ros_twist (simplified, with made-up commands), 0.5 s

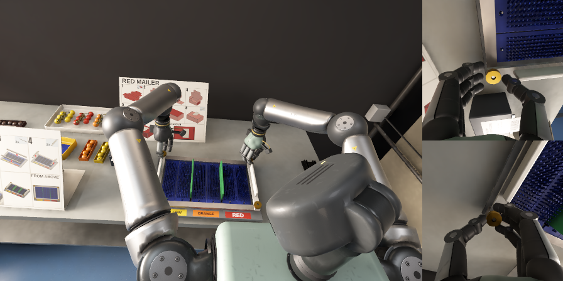R 628 -66 44, -7 0 -100, -51 86 3, 23, tips 0 -19 145, 23 10 145, 0 22 148, -23 11 145. L 634 330 49, -8 1 -100, -98 16 8, 34, tips 0 27 145, 23 -23 146, 0 -25 147, -23 -23 146. Base. Camera -83 214 806, 73 -9 -68, -2 -99 11

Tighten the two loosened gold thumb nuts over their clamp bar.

right_twist: {linear: {x: 0.000, y: 0.000, z: 0.000}, angular: {x: 0.00, y: 0.00, z: 0.00}}
right_gripper: {position: 0.009}
right_thumb: {thumb_x: 0.000, thumb_y: 0.000, thumb_z: 0.000}
right_index: {index_x: 0.000, index_y: 0.000, index_z: 0.000}
right_middle: {middle_x: 0.000, middle_y: 0.000, middle_z: 0.000}
right_ring: {ring_x: 0.000, ring_y: 0.000, ring_z: 0.000}
left_twist: {linear: {x: -0.001, y: 0.002, z: -0.009}, angular: {x: 0.11, y: 0.00, z: 1.64}}
left_gripper: {position: 0.033}
left_thumb: {thumb_x: 0.000, thumb_y: 0.000, thumb_z: 0.000}
left_index: {index_x: 0.000, index_y: -0.002, index_z: 0.000}
left_middle: {middle_x: 0.000, middle_y: 0.000, middle_z: 0.000}
left_ring: {ring_x: 0.000, ring_y: 0.000, ring_z: 0.000}
cmd_vel: {linear: {x: 0.000, y: 0.000}, angular: {z: 0.000}}
